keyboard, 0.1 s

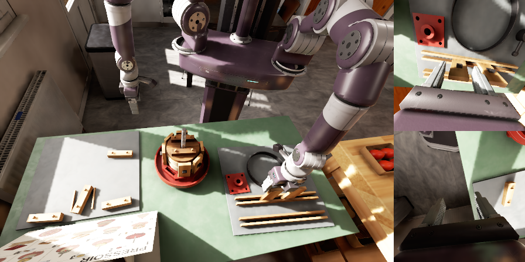R -216 628 603, 0 100 0, 11 0 -99, 70. L 337 645 254, 0 100 0, 100 0 8, 62. Base. Camera 760, 7 80 60, 100 -9 0

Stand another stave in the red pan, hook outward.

L> x40
